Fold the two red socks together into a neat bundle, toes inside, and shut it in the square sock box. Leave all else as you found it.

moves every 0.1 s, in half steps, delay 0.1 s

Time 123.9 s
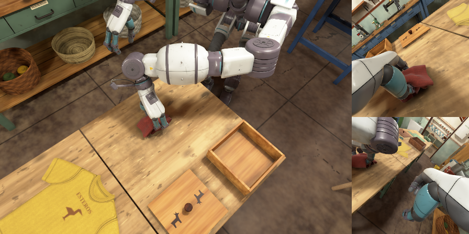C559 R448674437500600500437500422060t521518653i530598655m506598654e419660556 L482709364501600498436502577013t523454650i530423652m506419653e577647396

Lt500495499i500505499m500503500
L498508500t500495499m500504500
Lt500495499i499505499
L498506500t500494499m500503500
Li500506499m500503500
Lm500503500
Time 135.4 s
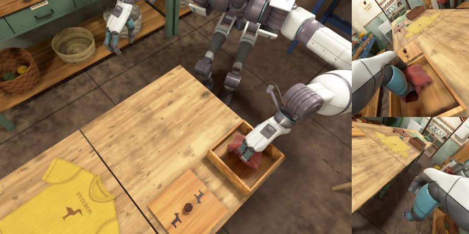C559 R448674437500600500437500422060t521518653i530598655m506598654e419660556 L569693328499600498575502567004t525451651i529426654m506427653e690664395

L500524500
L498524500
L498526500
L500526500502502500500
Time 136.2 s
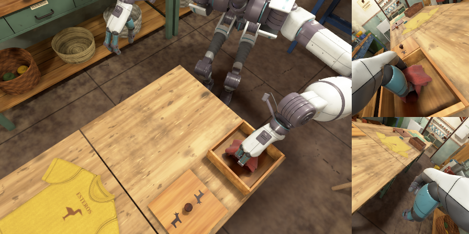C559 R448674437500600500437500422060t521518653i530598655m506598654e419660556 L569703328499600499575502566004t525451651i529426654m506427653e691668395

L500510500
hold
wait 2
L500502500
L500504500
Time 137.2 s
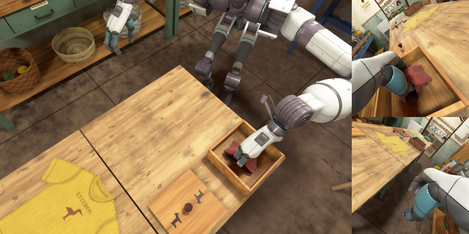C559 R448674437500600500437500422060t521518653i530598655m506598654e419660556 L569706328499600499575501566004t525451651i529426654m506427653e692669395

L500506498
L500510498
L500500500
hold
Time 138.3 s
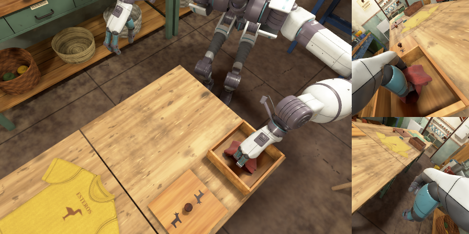C559 R448674437500600500437500422060t521518653i530598655m506598654e419660556 L569707328499600499575502566005t525452651i529426654m506427653e692669395

Lt497524502i501481501m499481501
Lt497527502i501479501m500481501
Lt499524500i500481500m500483500
Lt499517500i500487500m500488500
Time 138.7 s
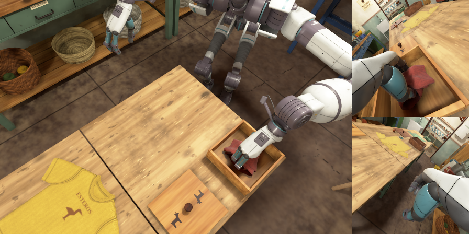C559 R448674437500600500437500422060t521518653i530598655m506598654e419660556 L569707328499600499575502566050t521477653i530406655m506407654e692669395

Lt500507500m500492500
hold
Lt501494500
Lt501487499i500505500m500502500
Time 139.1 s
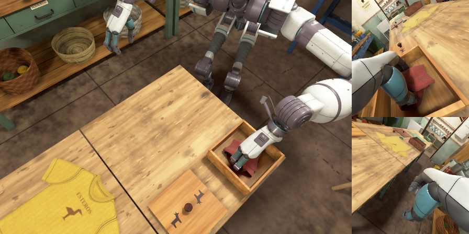C559 R448674437500600500437500422060t521518653i530598655m506598654e419660556 L569707328499600499575502566063t521483653i530399655m506400654e692669395

Lt501482498i500510499m500505500
L500502498t501481497i500512499m500506499
Lt501488498m500505499
L500502500t500495500m500504500
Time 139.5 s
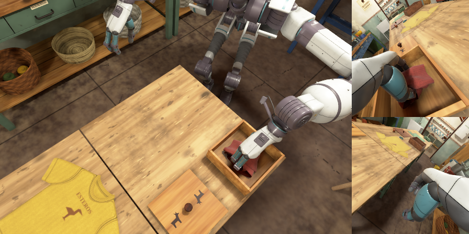C559 R448674437500600500437500422060t521518653i530598655m506598654e419660556 L569707328499600499575502566035t522463651i530410654m506406653e692669395

Lt499502501i500501500
Lt499504501
Lt499504501i500500501m500502501
L500500500t500503501i500499501m500500501
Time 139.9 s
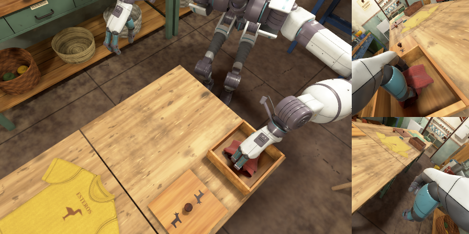C559 R448674437500600500437500422060t521518653i530598655m506598654e419660556 L569707328499600499575502566036t522466652i530410654m506408654e692669395

L500496500t500513502i500490501m500492501
L500496500t500527502i500478501m500480501
Lt500533500i500473500m500475500
Lt500525499m500480499
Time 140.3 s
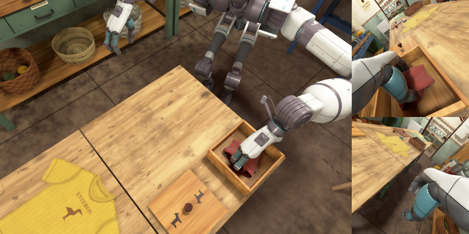C559 R448674437500600500437500422060t521518653i530598655m506598654e419660556 L569706328499600499575502566079t521490654i530390656m506390655e692669395

Lm500489499
Lm500496500
Lm500499500
Lm500501500
Lm500501500
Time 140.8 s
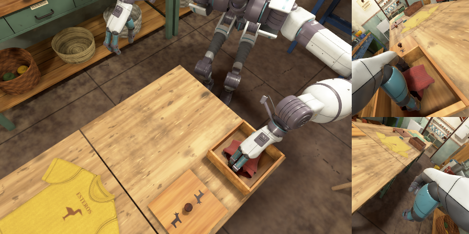C559 R448674437500600500437500422060t521518653i530598655m506598654e419660556 L569706328499600499575502566102t521503653i530381655m506381654e692669395

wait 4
L500488500
L500474500
L500462500
L500458500
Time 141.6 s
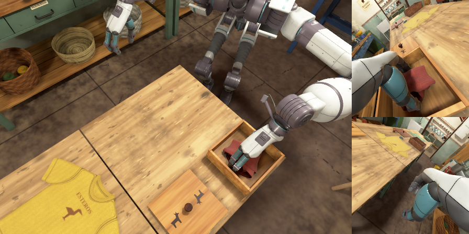C559 R448674437500600500437500422060t521518653i530598655m506598654e419660556 L569703328499600499575502566102t521503653i530381655m506381654e691667395

L500456500
L498452500500498500500
L496448499e487474496
L493446493e481472493
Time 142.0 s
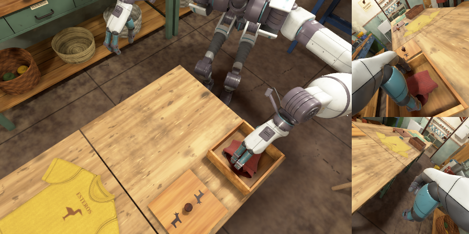C559 R448674437500600500437500422060t521518653i530598655m506598654e419660556 L569693328499600499574502567102t521503653i530381655m506381654e689664394

L488446488e474474490
L479452483
L473460480
L472472476
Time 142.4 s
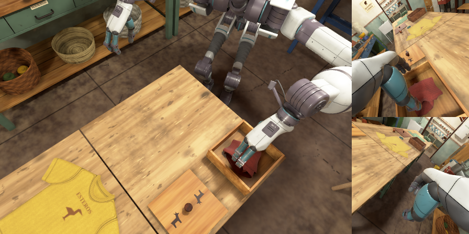C559 R448674437500600500437500422060t521518653i530598655m506598654e419660556 L566682325499600499574502567102t521503653i530381655m506381654e683659392

L470476474
L469480472
L472486474
L474492478
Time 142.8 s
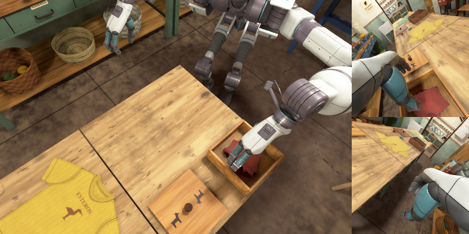C559 R448674437500600500437500422060t521518653i530598655m506598654e419660556 L559677319499600499574501567102t521503653i530381655m506381654e674657388

L486496488
L495498497e498494500
Le502494502
hold
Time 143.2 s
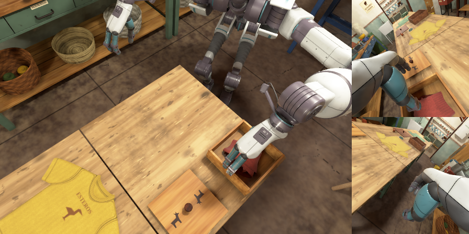C559 R448674437500600500437500422060t521518653i530598655m506598654e419660556 L557676317499600499574501567102t521503653i530381655m506381654e672656388

L500502498t500497500i500501500m500502500
L490504489t500494500i500505500m500505500
L477502481t500491500i500508500m500509500
L468502475t500489500i500510500m500510500
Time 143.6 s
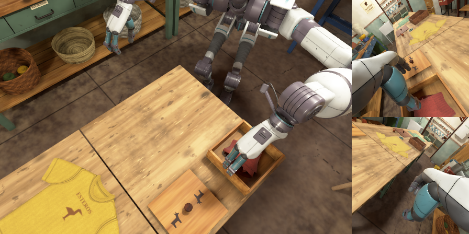C559 R448674437500600500437500422060t521518653i530598655m506598654e419660556 L555676315499600499574502567094t522499653i530385655m506384654e669656387

L466504473t500489500i500510500m500511500
L463504469t500488500i500511500m500511500e458494490
L460506466t500489500i500511500m500511500e452494489
L456508462t500501500i500501500m500501500e446500488
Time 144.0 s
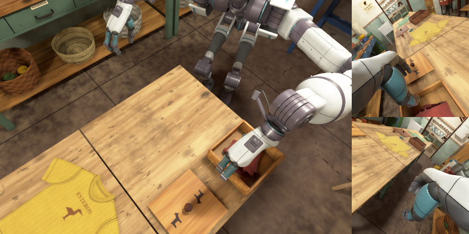C559 R448674437500600500437500422060t521518653i530598655m506598654e419660556 L548677309499600499574501567067t522485653i530398655m506398654e659655384

L452512461t500497500i500502500m500501500e440498489
L452514461498502500500t500501500i500502500m500502500
L454512462t500496500i500505500m500505500
L456520462t500496500i500505500m500505500
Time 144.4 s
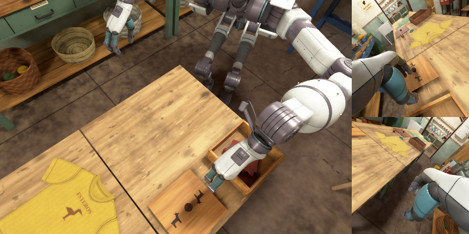C559 R448674437500600500437500422060t521518653i530598655m506598654e419660556 L537679301499600500575501566061t522483653i530402655m506401654e645655381

L452520461t500497500i500502500m500501500
L452522461t500491499i500506499m500502499
L452524463t500499500i500501500m500501500
L454528461t500498500i500503500m500502500
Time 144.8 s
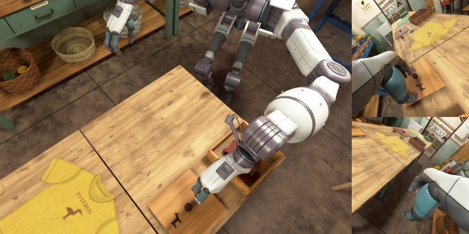C559 R448674437500600500437500422060t521518653i530598655m506598654e419660556 L527684292499600500575501566050t522477653i530407654m506405654e630657380

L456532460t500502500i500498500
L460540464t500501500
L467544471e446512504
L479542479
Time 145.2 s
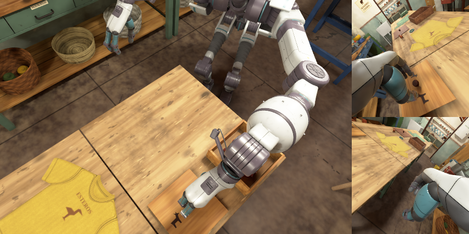C559 R448674437500600500437500422060t521518653i530598655m506598654e419660556 L518691284499600500575501566051t522478653i530406654m506406654e614660381

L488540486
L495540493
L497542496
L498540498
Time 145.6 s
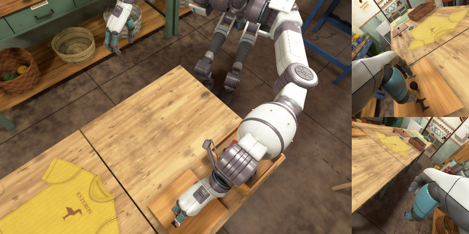C559 R448674437500600500437500422060t521518653i530598655m506598654e419660556 L516700282499600499575502566051t522478653i530406654m506406654e612665381

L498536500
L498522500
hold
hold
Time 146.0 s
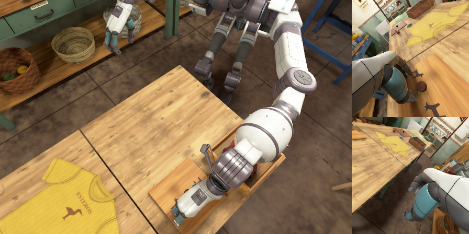C559 R448674437500600500437500422060t521518653i530598655m506598654e419660556 L515707281499600499575502566051t522478653i530406654m506406654e612667381

hold
L500490502
L500478502
L499470504
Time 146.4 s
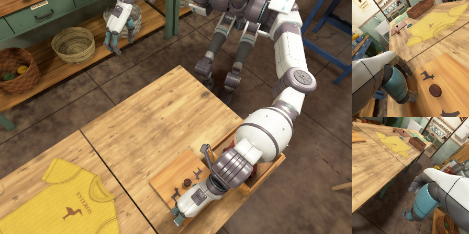C559 R448674437500600500437500422060t521518653i530598655m506598654e419660556 L515705282499600499575502566051t522478653i530406654m506406654e612666381

L497472509
L500476510502498500500e504480501
L502480514
L501484520500500500500
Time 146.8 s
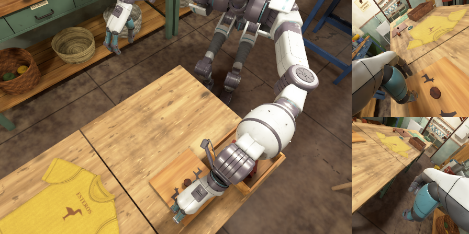C559 R448674437500600500437500422060t521518653i530598655m506598654e419660556 L515699283499600499574501567051t522478653i530406654m506406654e614663381

L498492529
L497496537
L500496542
L501496544
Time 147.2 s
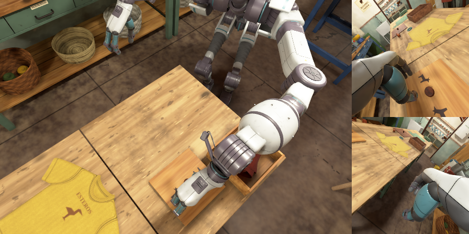C559 R448674437500600500437500422060t521518653i530598655m506598654e419660556 L515698290499600499574502567051t522478653i530406654m506406654e622663380

L503496544
L502498538e532492499
L501504530
L501516522
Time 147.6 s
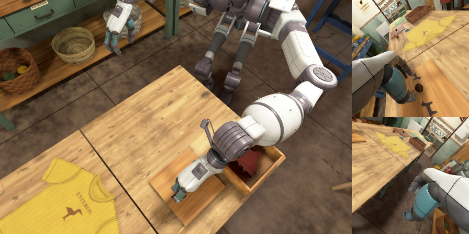C559 R448674437500600500437500422060t521518653i530598655m506598654e419660556 L515697299499600498574502567051t522478653i530406654m506406654e629662380

L500528516
L499532508
L500528502
L500524500
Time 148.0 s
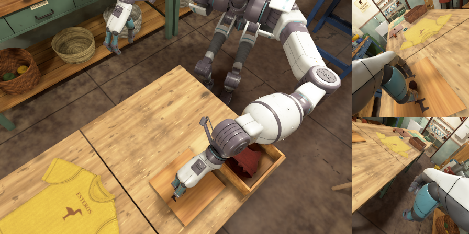C559 R448674437500600500437500422060t521518653i530598655m506598654e419660556 L515703302499600499575502567051t522478653i530406654m506406654e632665379

L500518498
L500510500
hold
L500500500
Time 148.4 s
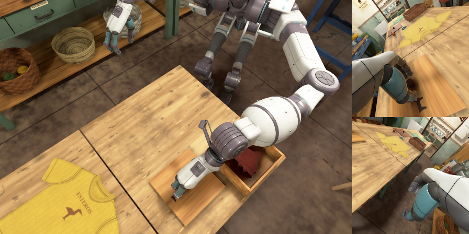C559 R448674437500600500437500422060t521518653i530598655m506598654e419660556 L515706302499600499575502567051t522478653i530406654m506406654e632666379

hold
Lt500499500i500501500m500501500
L498504500t500495500i500504500m500505500
L496506501
Li500504500m500505500
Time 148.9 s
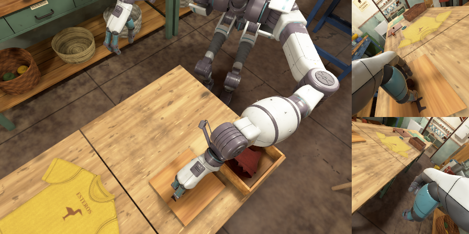C559 R448674437500600500437500422060t521518653i530598655m506598654e419660556 L515706302499600499575502567045t522475653i530409654m506410654e632667379

L500504500t499497500i500504500m500505500
Lt499497500i500504500
Lt500497500i500504500m500504500
Lt500496500i500504500m500504500
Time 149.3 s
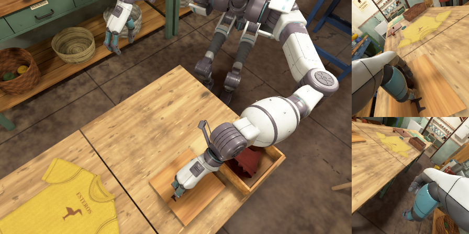C559 R448674437500600500437500422060t521518653i530598655m506598654e419660556 L515707302499600499575502567037t521472653i530414654m506415654e632667379

Lt500496500i500504500m500504500
Lt500496500i500504500m500504500
Lt500496500i500504500m500504500
Lt500495500i500504500m500504500
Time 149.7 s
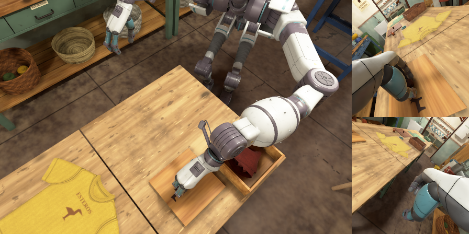C559 R448674437500600500437500422060t521518653i530598655m506598654e419660556 L515707302499600499575501567029t522468653i530419654m506420654e632667379

Lt500495500i500504500m500505500
Lt500495500i500504500m500501500
Lt500495500i500504500m500499500
Lt500498500i500505500
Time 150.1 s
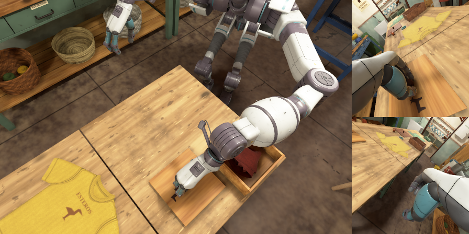C559 R448674437500600500437500422060t521518653i530598655m506598654e419660556 L515707302499600499575501567022t522465654i530423655m506422655e631667379

Lt500495499i500502499m500503499
Lt501489497i500506498m500506499
Lt502482494i500510496m500507497
Lt502481494i499511496
Lt502481494i499511496m500507497
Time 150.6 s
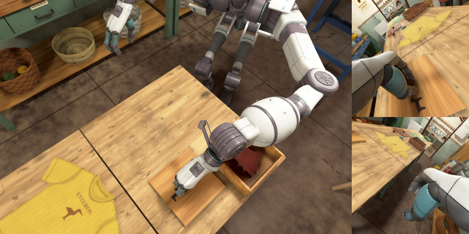C559 R448674437500600500437500422060t521518653i530598655m506598654e419660556 L515707302499600499575501567018t521462653i530424654m506423654e631667379

L500500498
L500496498t502482495
L500492498
L500484500t501485496i500509497m501507498
L500476500t501487497i500508498m501506499
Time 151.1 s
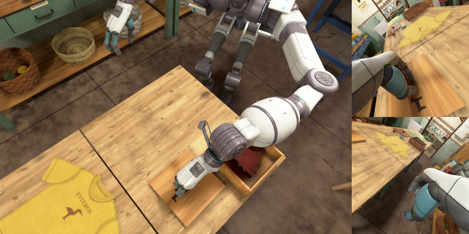C559 R448674437500600500437500422060t521518653i530598655m506598654e419660556 L515706302499600499575501567018t522462653i530425654m505423654e631666379

L500470500t501485496i500509497m501506498e498480502
L500464500t501483495i499510497m501507497
L500458502t501482495i499511497
L500456502
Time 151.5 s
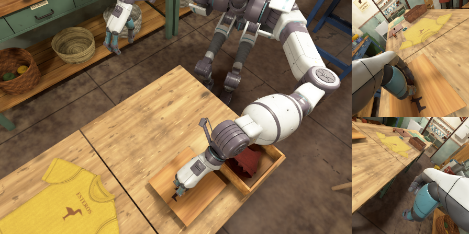C559 R448674437500600500437500422060t521518653i530598655m506598654e419660556 L515699302499600499575502567018t522462653i530425654m506423655e631662380

L500454502
L498454500
L500458500
L500462500e495476505
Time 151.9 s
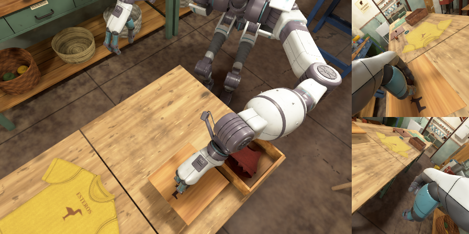C559 R448674437500600500437500422060t521518653i530598655m506598654e419660556 L515690302499600499575502567018t522462653i530425654m506423654e629659380

L500468500
L500472500
L502486500
hold
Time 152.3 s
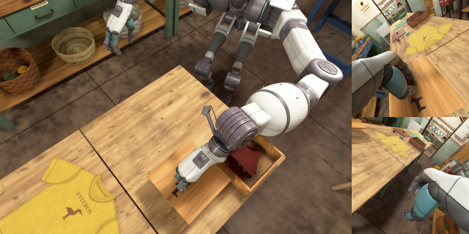C559 R448674437500600500437500422060t521518653i530598655m506598654e419660556 L515684302499600499575502567018t522462653i530425654m506423654e628655381

hold
L500498500
L502498502
L511498506
L522496511
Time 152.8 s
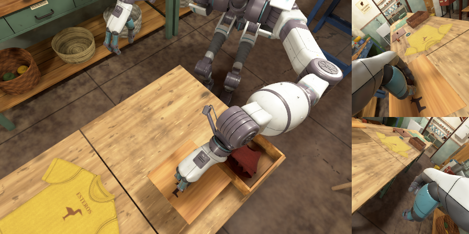C559 R448674437500600500437500422060t521518653i530598655m506598654e419660556 L515684302499600499575502567018t522462653i530425654m506423654e629655381

L531496516
L535496519
L541498520
L544498524e555496504
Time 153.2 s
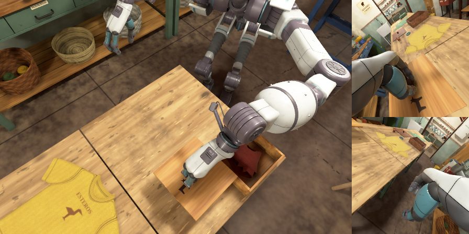C559 R448674437500600500437500422060t521518653i530598655m506598654e419660556 L522683305499600499575502567018t522462653i530425654m506423654e639656381

L549498527
L551496529
L555498528
L557498526
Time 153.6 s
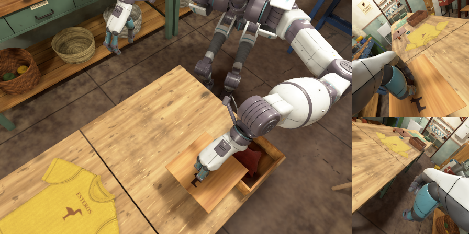C559 R448674437500600500437500422060t521518653i530598655m506598654e419660556 L533683311498600498574502567018t522462653i530425654m506423654e653657382

L557498526
L557496528e561500515
L557498528e561500517
L557500528e559504517
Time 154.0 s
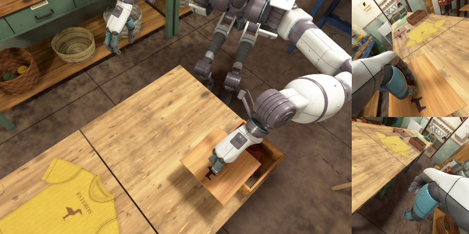C559 R448674437500600500437500422060t521518653i530598655m506598654e419660556 L545683317498600498574502567018t522462653i530425654m506423654e666657385

L555504526e553506516
L552504522e553508518
L550504523e549504519
L548504521
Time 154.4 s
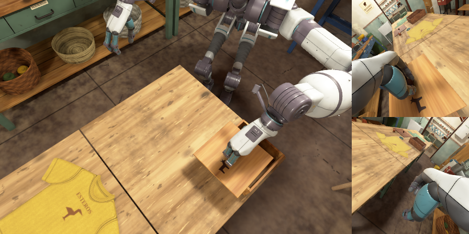C559 R448674437500600500437500422060t521518653i530598655m506598654e419660556 L557684323498600499575502567018t522462653i530425654m506423654e678659389

L543502520
L539506518
L533506515
L528504512
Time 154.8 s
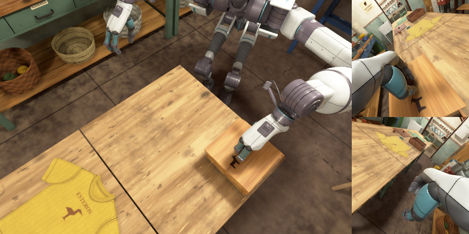C559 R448674437500600500437500422060t521518653i530598655m506598654e419660556 L566685327498600499575502567018t522462653i530425654m506423654e687661393

L517502507
L507498503500502500500
hold
hold
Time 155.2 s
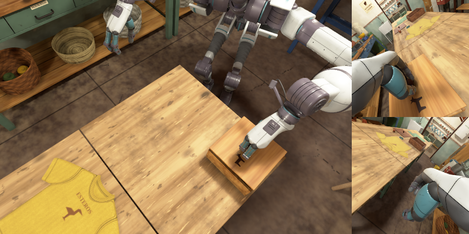C559 R448674437500600500437500422060t521518653i530598655m506598654e419660556 L569686328498600499575502566018t522462653i530425654m506423654e689661394

L500500500
L500504500
L500508500
L500508500502502498500
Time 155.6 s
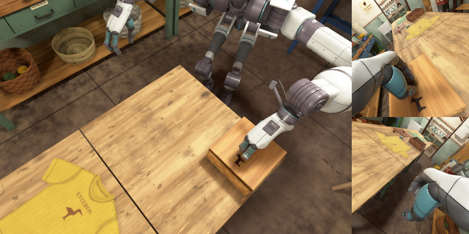C559 R448674437500600500437500422060t521518653i530598655m506598654e419660556 L569687328499600499575502566018t522462653i530425654m506423655e689662394

L500508502
L498508502500502500500
L498508500
L500506500
